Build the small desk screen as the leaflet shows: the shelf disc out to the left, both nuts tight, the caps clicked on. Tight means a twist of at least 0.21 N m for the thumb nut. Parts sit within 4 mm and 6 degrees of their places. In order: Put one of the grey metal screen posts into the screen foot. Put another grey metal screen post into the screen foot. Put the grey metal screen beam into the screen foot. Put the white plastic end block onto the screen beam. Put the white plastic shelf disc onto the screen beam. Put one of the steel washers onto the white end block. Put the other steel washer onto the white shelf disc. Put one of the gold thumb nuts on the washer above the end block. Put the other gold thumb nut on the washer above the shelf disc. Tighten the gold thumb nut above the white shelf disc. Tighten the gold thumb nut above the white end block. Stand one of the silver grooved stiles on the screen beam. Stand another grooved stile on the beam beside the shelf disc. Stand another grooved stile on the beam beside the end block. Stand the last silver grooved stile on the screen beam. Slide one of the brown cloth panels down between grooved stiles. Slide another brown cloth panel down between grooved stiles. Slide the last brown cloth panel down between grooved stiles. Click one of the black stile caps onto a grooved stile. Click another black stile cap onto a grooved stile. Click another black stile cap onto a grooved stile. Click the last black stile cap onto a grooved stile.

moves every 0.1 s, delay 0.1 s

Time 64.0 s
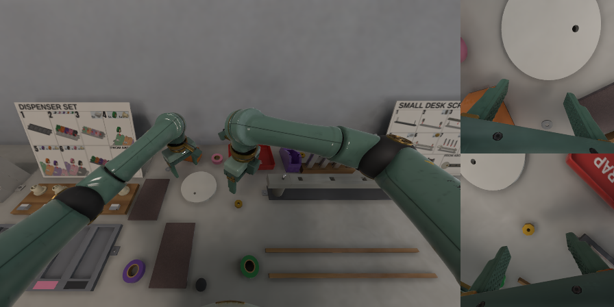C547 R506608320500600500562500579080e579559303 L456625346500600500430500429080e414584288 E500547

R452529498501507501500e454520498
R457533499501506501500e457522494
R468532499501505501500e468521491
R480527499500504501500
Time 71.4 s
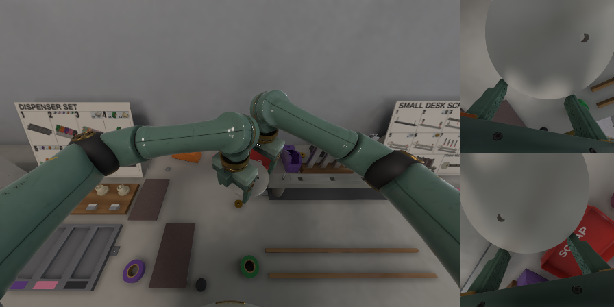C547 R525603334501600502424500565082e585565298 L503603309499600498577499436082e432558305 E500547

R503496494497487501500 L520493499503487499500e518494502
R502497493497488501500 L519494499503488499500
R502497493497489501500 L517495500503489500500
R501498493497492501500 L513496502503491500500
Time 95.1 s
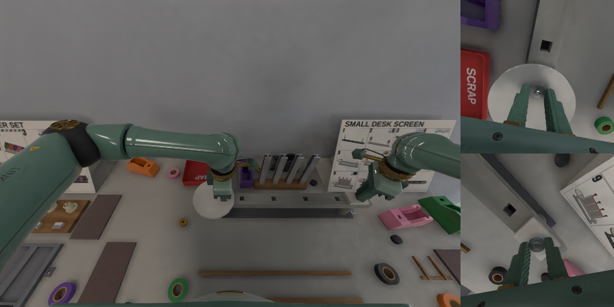C547 R608617312499600500551500586022e637545248 L495617313500600500499500400022e424552306 E500547

R500504500 L500504500
R500504500 L500504499
R500504499 L500504499
R500503499 L500503499
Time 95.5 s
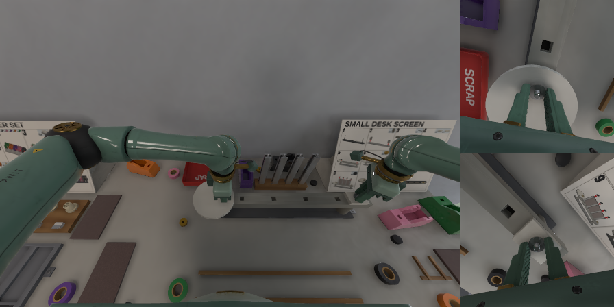C547 R608619313499600500551500586022e636545248 L495619313500600500499500400022e424554306 E500547

hold
R500499500 L500500500
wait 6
R500500499
R500501499
hold
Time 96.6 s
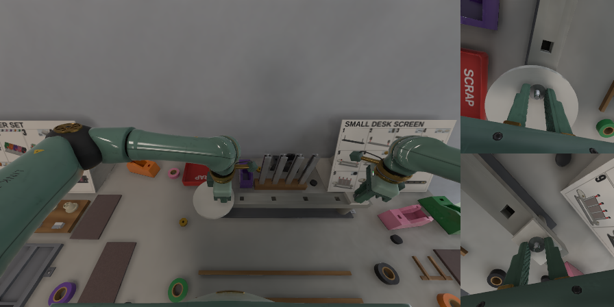C547 R608620313499600500551500586022e636545248 L495620313500600500499500400022e424554306 E500547

hold
R500500500500500500515 L500499499500500500515
hold
hold
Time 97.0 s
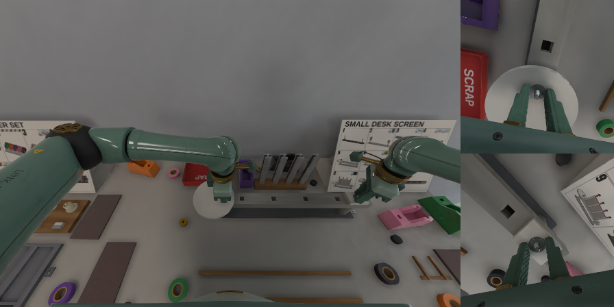C547 R608620313499600500551500586036e636545248 L495620313500600500499500400030e424554306 E500547

hold
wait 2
R498484501500499500500 L497487499
R495468503500498500500 L492475497
R486458509500496500500 L480470492
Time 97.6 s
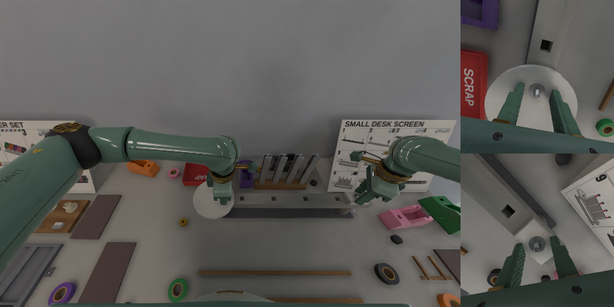C547 R608618313499600500551500586037e636545248 L495618313500600500499500400037e424553306 E500547

R477458515499494500500 L467476486
R468460521499492500500 L458487482
R463464524500492500500 L454498481499500500540
R461469526500492500500 L455510480499500501540
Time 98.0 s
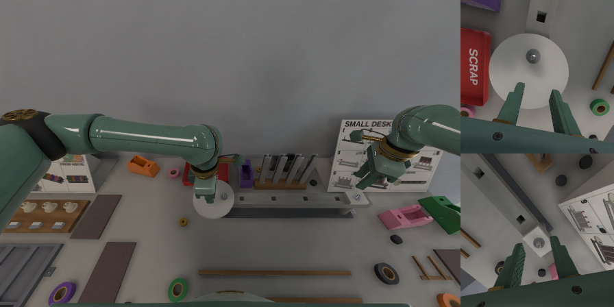C547 R600601318499600500544501590037e635543255 L483608308500600501499501400037e411545303 E500547

R459473527500493500509 L457520481500500501540
R458477529500493500500 L462530483500500501510
R456480530500493500500 L468536485
R455484530500492500500 L476541488499500500500
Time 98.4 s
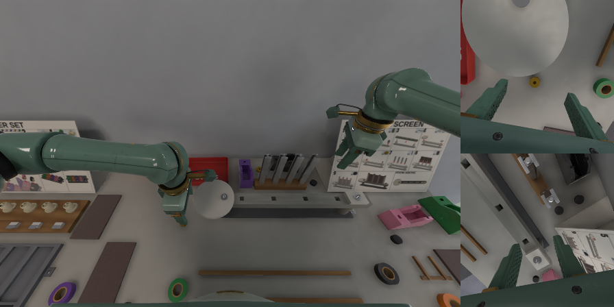C547 R583590330499600500534501594046e627542272 L466616301500600501499501400082e395550294 E500547

R455489530501492499500 L482543491
R455494530501493500500 L488537495
R454499531501493500500 L493527497
R455507530500493500500 L497514498
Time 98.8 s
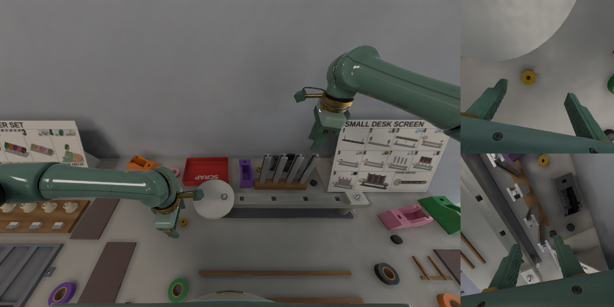C547 R564584342500600499523501597046e612539289 L458633298500600500499500400082e389560286 E500547

R456515529501492500500
R460525527501492500500 L501500500
R464533524501493500500
R472542519501493500500
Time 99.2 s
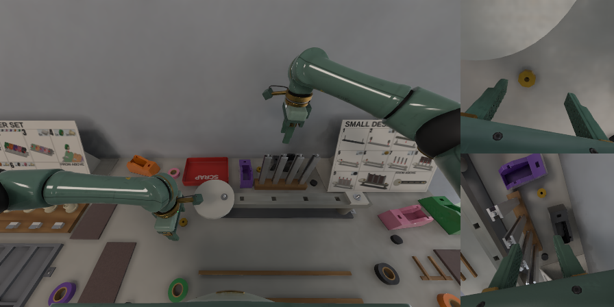C547 R546590355500600499513501599046e594543301 L457636297500600500499500400082e389562285 E500547

R479546514502493501500
R487542509502494501500
R494533505501496500500
R498519502501498500500
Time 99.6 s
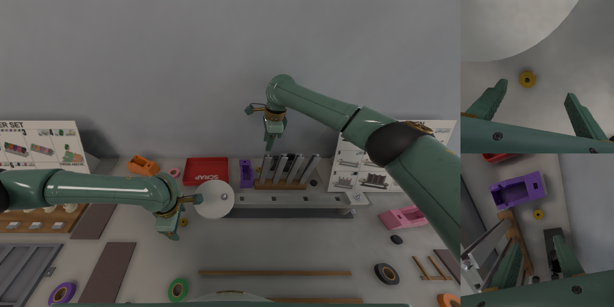C547 R536607361500600499503501600046e581553304 L457636297500600500499500400082e389562285 E500547

hold
hold
hold
hold
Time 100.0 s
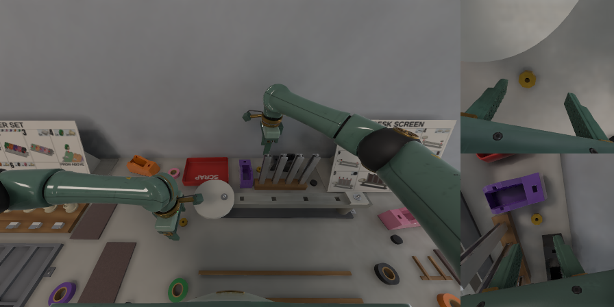C547 R536612362500600500501500600046e580556304 L457636297500600500499500400082e389562285 E500547

hold
Re502492501
Re502484503
Re502479503
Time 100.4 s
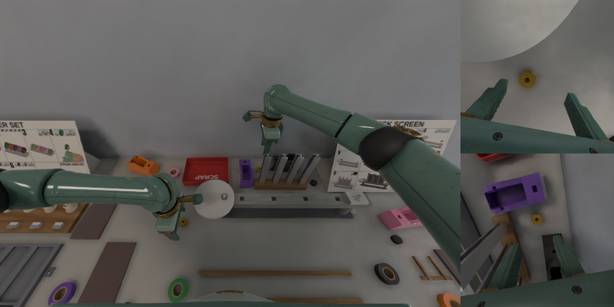C547 R536612362500600500501500600046e580555304 L457636297500600500499500400082e389562285 E500547

Re500478503
Re499477503
Re497477503
Re496478502
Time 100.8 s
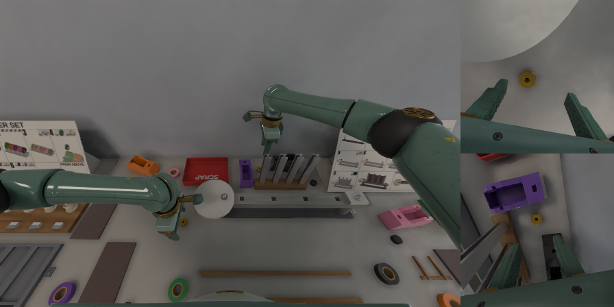C547 R536612362500600500501500600046e580546306 L457636297500600500499500400082e389562285 E500547

R501499500
hold
hold
hold
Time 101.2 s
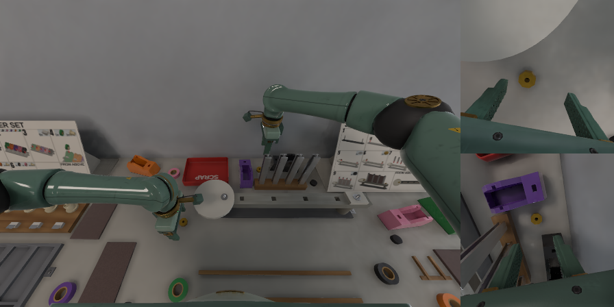C547 R536612362500600500501500600046e579540306 L457637297500600500499500400082e389562285 E500547

hold
R499501499500505500500e498496501 L500507500500499500500
R499504499500509500500 L500515500500498500500
R498509499500510500500 L500518499
R498514499500507500500 L500515499
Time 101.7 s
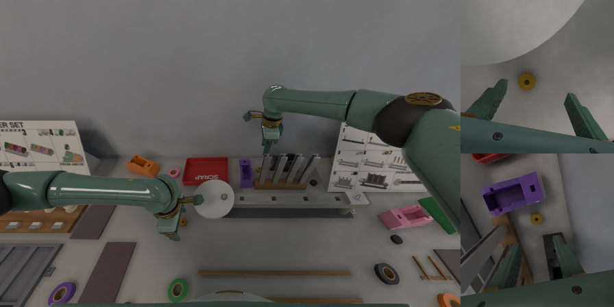C547 R536612362500600500506500600046e579539306 L457638298500600500500500400082e389564285 E500547

R499520499500504500500 L500508499
R500525500
R500527500 L500500500
R500527499
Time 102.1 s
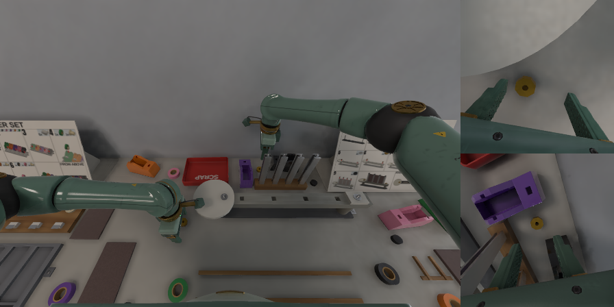C547 R535621362500600499515501599046e577544307 L457643297500600500501500400082e390566284 E500547

R500526499
R500526500
R500527500
R500527499
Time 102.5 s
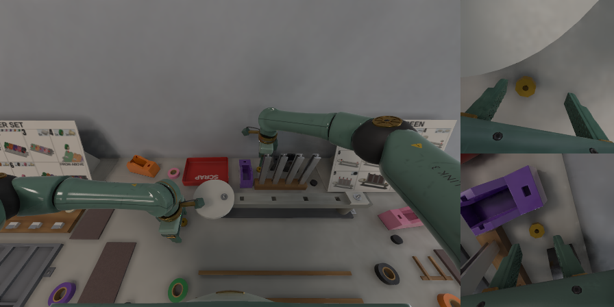C547 R535631362500600499514501599046e574552306 L457644297500600500501500400082e390566284 E500547

R500525499
R500521500
R500512500
hold
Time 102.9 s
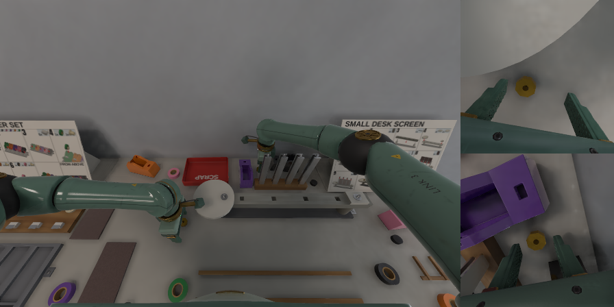C547 R535643362500600499515501599046e570559305 L457644297500600500501500400082e390566284 E500547

hold
hold
R500500499
R500502499 L500502500
R500504500 L500504499
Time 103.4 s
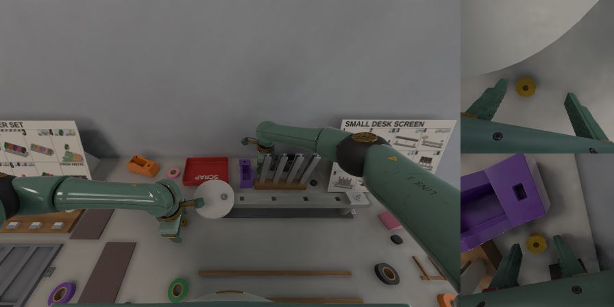C547 R535644362500600500514500599046e570560305 L457644297500600500501500400082e390566284 E500547

R500505500 L500505499
R500505500 L500505500
R500505499 L500505500
R500504500 L500504499
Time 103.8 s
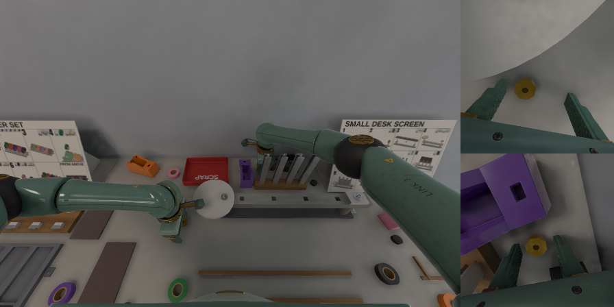C547 R535646362500600500515500599046e569561305 L457646297500600500501500400082e390567284 E500547

R500502500 L500502499
hold
R500500499
hold
hold
